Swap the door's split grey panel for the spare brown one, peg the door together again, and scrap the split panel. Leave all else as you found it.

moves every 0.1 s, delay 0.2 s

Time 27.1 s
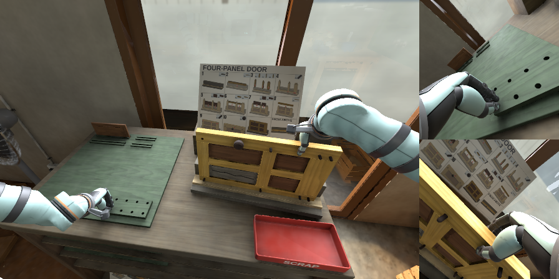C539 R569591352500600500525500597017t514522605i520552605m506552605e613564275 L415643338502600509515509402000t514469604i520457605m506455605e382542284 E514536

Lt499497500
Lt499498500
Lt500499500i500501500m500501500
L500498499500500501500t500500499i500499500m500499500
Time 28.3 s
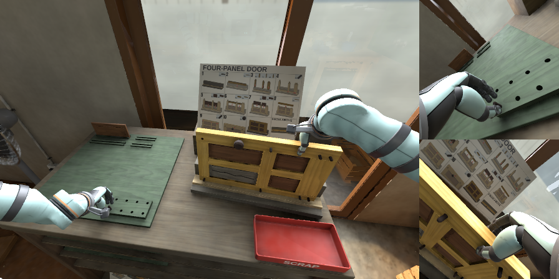C539 R569591352500600500525500597017t514522605i520552605m506552605e613564275 L415642338502600509515508402015t513475604i520449605m506447606e382541283 E514536

L517477499505503502500
L528481499509504503500t499500500
L541481500513507504500e508504520
L552479500517509506500
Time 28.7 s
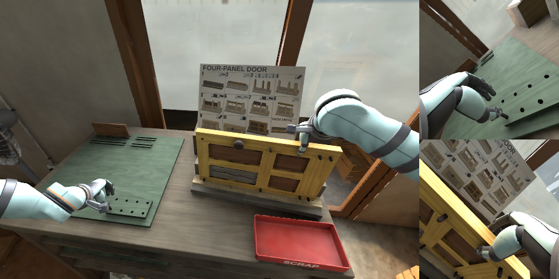C539 R569591352500600500525500597017t514522605i520552605m506552605e613564275 L421630338500599515512515402023t513479604i520443606m506443606e380537278 E514536

L559477500519510507500
L561477500520511507500
L561477499520511507500e531526544
L561478498520511506500e537531542
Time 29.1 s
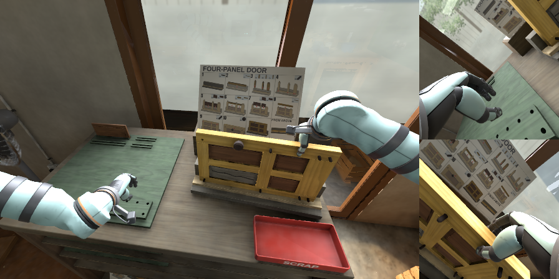C539 R569592352500600500525500597017t514522605i520552605m506552605e613565275 L443622340495592539496539408023t512478604i520443606m506443606e386542290 E514536

L562479497521511507500e541536539
L562481495521511507500e545538534
L562482494521511507500e549535529
L562483493521512507500e551530523
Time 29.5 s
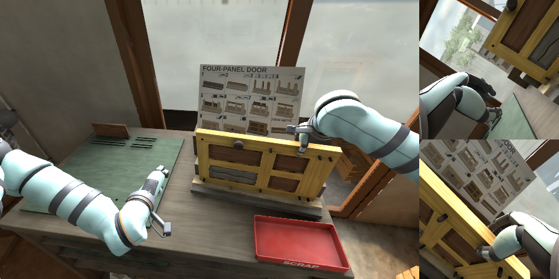C539 R569591352500600500525500597017t514522605i520552605m506552605e613564275 L466613340494578563479560423023t512478604i520443606m506443606e401555307 E514536

L562485492522512507500e553525519
L561486491522512507500e556515517
L562486490521512508500e559505514
L562487490521512508500e560497511
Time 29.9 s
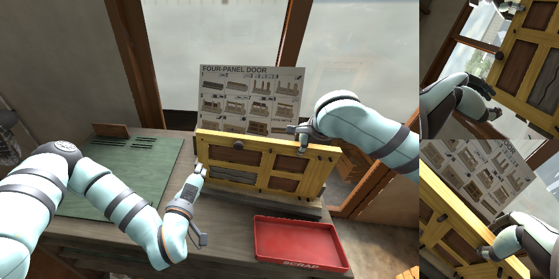C539 R569591352500600500525500597017t514522605i520552605m506552605e613564275 L497604338500550586458579455023t512478604i520443606m506443606e422569318 E514536

L561487491522512507500e560489507
L559488491521512507500e558484503
L553489494518511507500e551480500
L545490499515510506500e544479497
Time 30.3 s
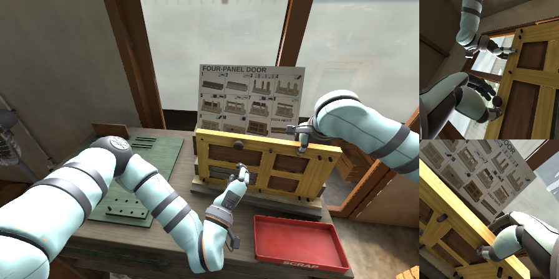C539 R569591352500600500525500597017t514522605i520552605m506552605e612565275 L524598334512520597444582490023t512478604i520443606m506443606e448570322 E514536

L535492511511507505500e534478496
L526495522507505503500e524480496
L515497524e513485498
L507498521e507490499
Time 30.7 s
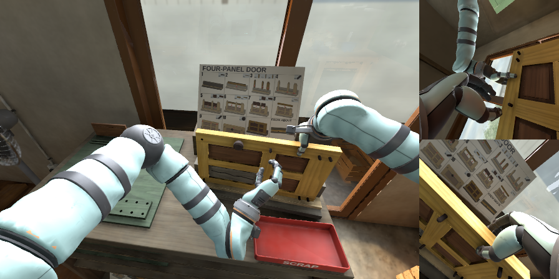C539 R569591352500600500525500597017t514522605i520552605m506552605e612564275 L542594335522502597438578513023t512478604i520443606m506443606e467562321 E514536

L502498513
hold
hold
hold
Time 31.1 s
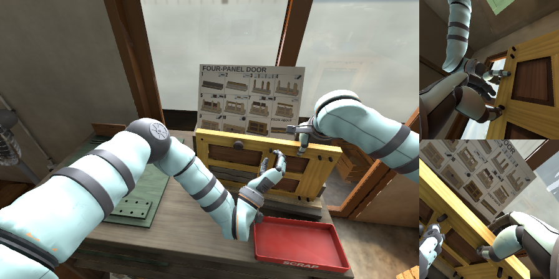C539 R569591352500600500525500597017t514522605i520552605m506552605e612564275 L547593344524500597438577516023t512478604i520443606m506443606e472557320 E514536

hold
hold
L498499499
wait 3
L500499508t500495500i500506500m500506500
